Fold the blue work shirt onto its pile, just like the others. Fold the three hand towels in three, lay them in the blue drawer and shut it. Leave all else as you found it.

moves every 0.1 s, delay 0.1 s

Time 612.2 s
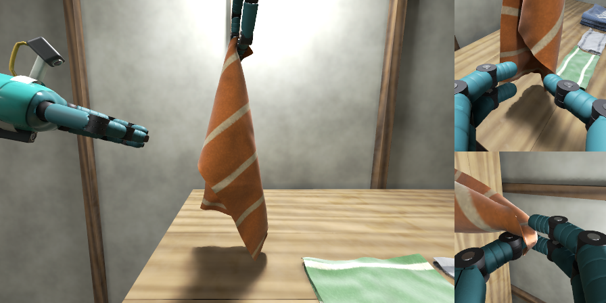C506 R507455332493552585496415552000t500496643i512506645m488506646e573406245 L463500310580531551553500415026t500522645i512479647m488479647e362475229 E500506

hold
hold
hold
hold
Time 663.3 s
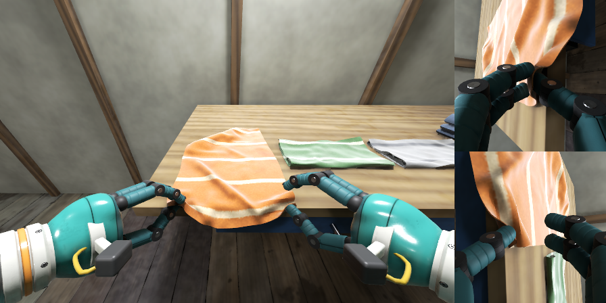C532 R529552294450536579501409542028t500477645i512522647m488522647e614483262 L475555296555539573500588453000t500507646i512496647m488494647e397540194 E500532

R507502481e505505493 L500493502
R509498485499500502500e508498493 L502488504496498501500
R512494493496501504500 L503483505491497502500
R514490497494502505500 L505476506488496503500e514508530
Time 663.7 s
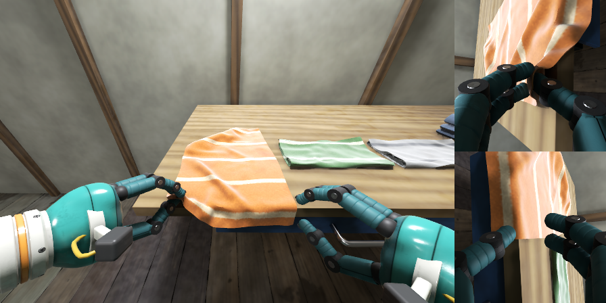C532 R533552286450536579503410544028t500477645i512522647m488522647e617484259 L476551297554543573500586449000t500507646i512496647m488494647e398541196 E500532

R514485499494502506500e522481477 L505470507487496503500i500512494e517507541
R513484499494501507500t500501500i500499500m500499500e522481474 L506469508487496503500
R511485499494501507500 L506471508488496504500
R508486502493501507500 L506472508489496504500
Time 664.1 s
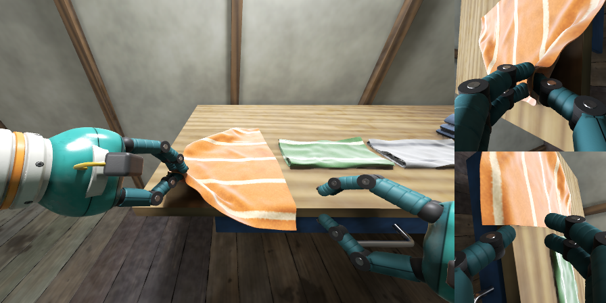C532 R539546286449539576513415551027t500477645i512522647m488522647e625477250 L478539300547558566500575434000t500507646i512496647m488494647e404543213 E500532

R506489504492502508500 L506474510490496504500
R506489506492502508500 L506474511492497504500
R505490507492502508500 L506475511492498504500e510480550
R505490509492502508500e508489485 L506475511492497504500e505473551
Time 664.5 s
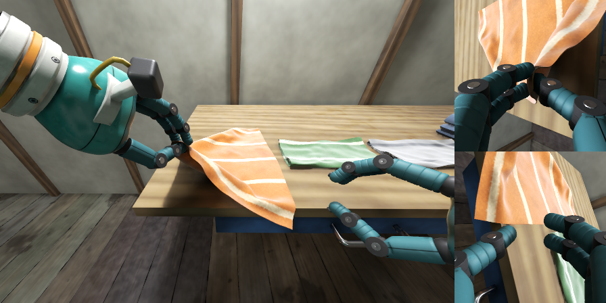C532 R541541288446541573524424560026t500478645i512521647m488521647e629469244 L480528304540569560499565424000t500507646i512496647m488494647e411539235 E500532

R505491510492502509500 L506475511492497504500e504468549
R505491510492502509500 L507475511492497503500e505466545
R504490512493502508500 L507475512493497503500e506465541
R503491511492502508500e505495489 L507476513493498504500e506463537
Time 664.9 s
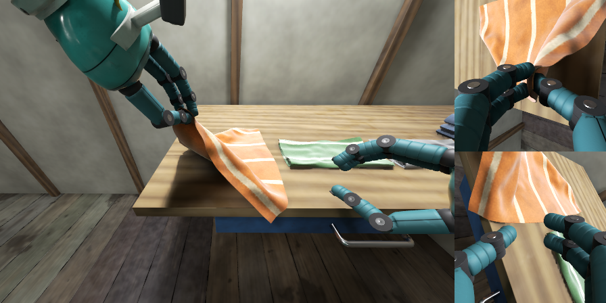C532 R543537292443543570535436568026t500478645i512521647m488521646e632464238 L483517309534578553500556417000t500507646i512496647m488494647e414526257 E500532

R502492510492502508500e505498488 L507475513493498504500e507461533
R502492509492502508500e504500489 L507474511493498503500e507461529
R501493509491502509500e505505488 L507476511494498503500e506463525
R501494508491502510500e506509486 L507476511496498503500e505463521
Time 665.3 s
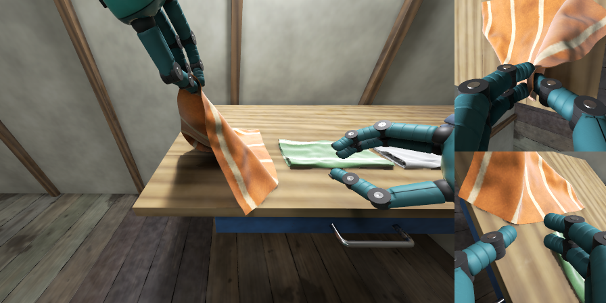C532 R544533296440544567544448573026t500478645i512521647m488521646e634462234 L486507313528584546499548412000t500507646i512496647m488494647e417509272 E500532

R501493507491502510500e505510486 L508475511497499502500e504463518
R500492507491502509500e504510489 L509475511497499502500e505463516
R499493507491502509500e503509492 L508476511496499502500e506463514
R499493508491503510500e502508495 L509476511497499502500e507463512
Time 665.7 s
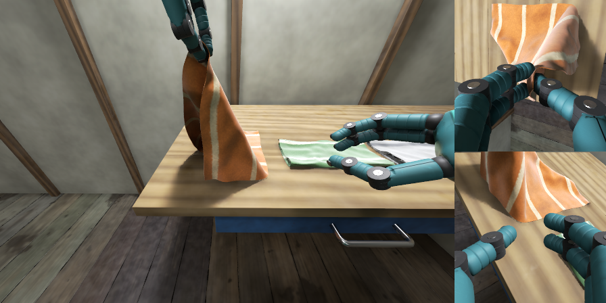C532 R544530299435544562553468578026t500478645i512521647m488521646e636466228 L489495319523588541500542409000t500507646i512496647m488494647e419493280 E500532

R498493507491503510500e501507497 L509476512497499502500e508463510
R497494507491502510500 L509477512497499502500e508463508
R497494507491502510500 L509477512497499502500e509463506
R497496506492502509500 L508480510497499502500e510468504
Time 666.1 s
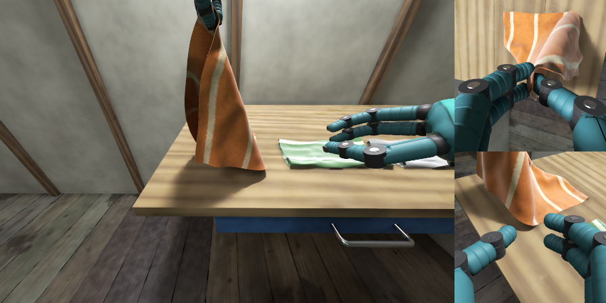C532 R543527303430542559560488579026t500478645i512521647m488521647e637469227 L493485324519591537500537407000t500507646i512496647m488494647e423476285 E500532

R497497504494502506500 L507485507498500501500e508476502
R498498502496501503500 L504490505499500500500e505485501
L501496502
L500499500500500500500
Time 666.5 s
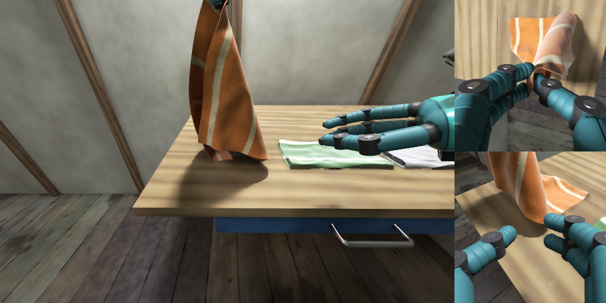C532 R542526304428541557562499579026t500478645i512521647m488521647e636470228 L496479326518592534500534406000t500507646i512496647m488494647e426466286 E500532

L500500500
hold
hold
hold
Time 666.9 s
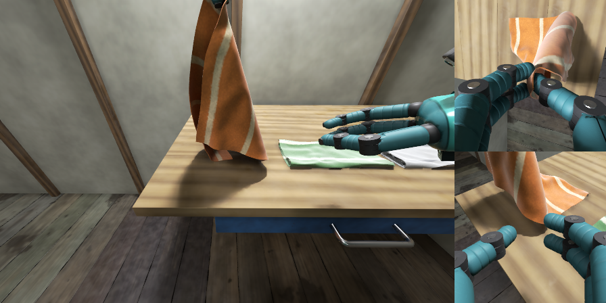C532 R542526304428541557562499579026t500478645i512521647m488521646e636470228 L496479326518592534500534406000t500507646i512496647m488494647e426465286 E500532

hold
R500500500500500501500
hold
hold
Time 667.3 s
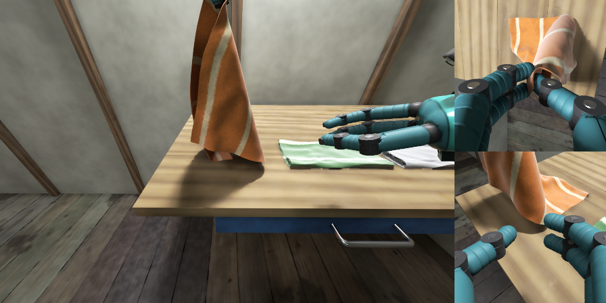C532 R542526304428540557562500579026t500478645i512521647m488521647e636470228 L496479326518592534500534406000t500507646i512496647m488494647e426465286 E500532

hold
hold
hold
hold
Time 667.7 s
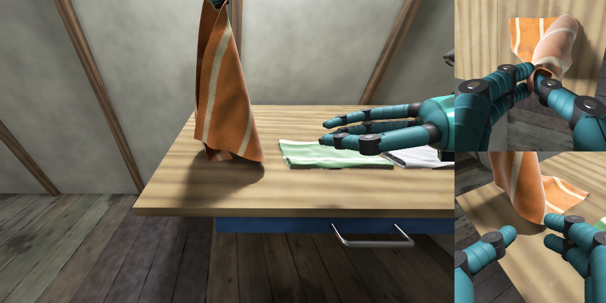C532 R542526304428540557562500579026t500478645i512521647m488521647e636471228 L496479326518592534500534406000t500507646i512496647m488494647e426465286 E500532

hold
hold
hold
hold
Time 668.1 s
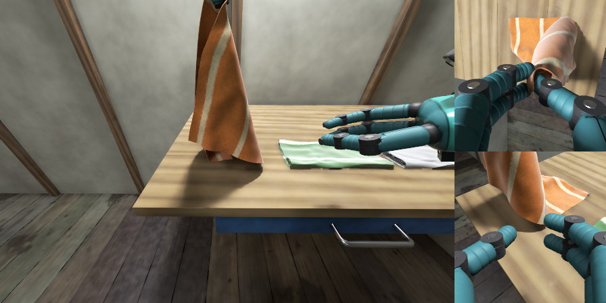C532 R542526304428540557562500579026t500478645i512521647m488521646e636471228 L496479326518592534500534406000t500507646i512496647m488494647e426465286 E500532

hold
hold
hold
hold
